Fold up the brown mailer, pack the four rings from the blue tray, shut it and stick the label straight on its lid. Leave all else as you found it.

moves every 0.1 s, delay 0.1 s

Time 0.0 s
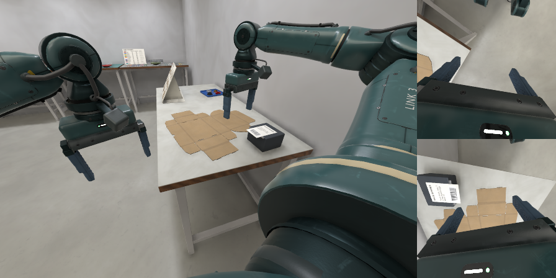C533 R529547365500600500424500435110e588502319 L451556309501600499423500436110e407522253 E460534

hold
R500498500 L500498500
R500493500e500493500 L500493500e500493500
R500486500e500486500 L500486500e500486500
R500480500e500480500 L500480500e500480500
R500475500e499477500 L500475500e501477500
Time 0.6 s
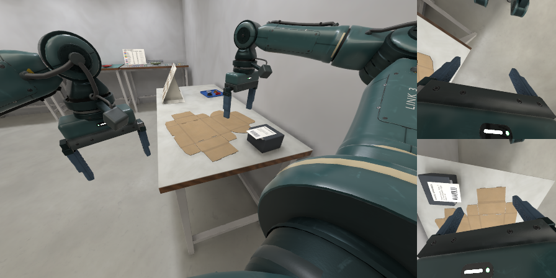C533 R529546365500600500424500435110e588500319 L451555309501600499423500436110e407521253 E460534

R500473500e499476499 L500473500e501475500
R500476500e499477500 L500476500e501477500
R500479500e500479500 L500479500e500479500
R500480500e500479500 L500480500e500479500
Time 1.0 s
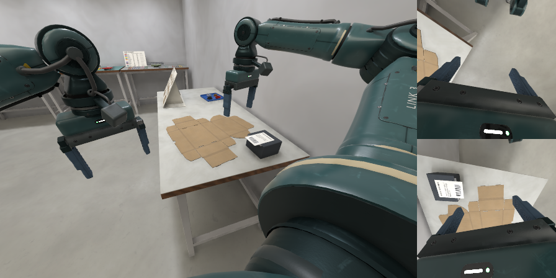C533 R529545365500600500424500435110e587501319 L451554309501600499423500436110e407521253 E460534

R500481500e500480500 L500480500e500480500
R500480500e500480500 L500480500e500480500
R500480500e500480500 L500480500e500480500
R500480500e500480500 L500480500e500480500
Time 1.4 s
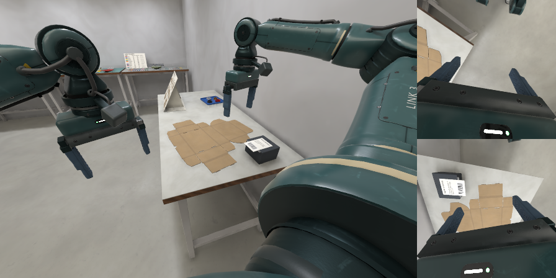C533 R529545365500600500424500435110e587501319 L451554309501600499423500436110e407521253 E460534

R500481500e500480500 L500481500e500481500
R500480500e500480500 L500481500e500480500
R500481500e501480500 L500481500e500480500
R500482500e501480501 L500482500e499481500
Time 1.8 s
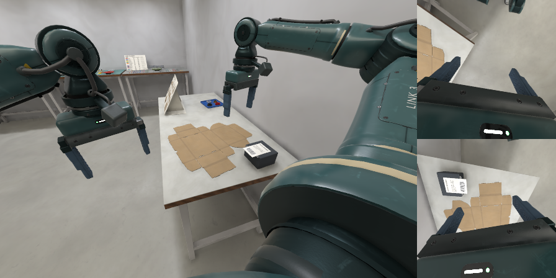C533 R529545365500600500424500435110e587500319 L451554309501600499423500436110e407520253 E460534

R500486500e502482501 L500486500e498483500
R500492500 L500492500
hold
hold
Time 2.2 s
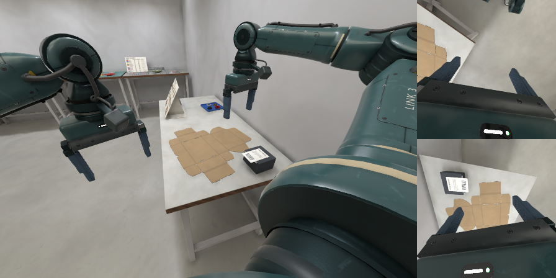C533 R529547365500600500424500435110e588502319 L451556309501600499423500436110e407522253 E460534

hold
hold
hold
B503502499
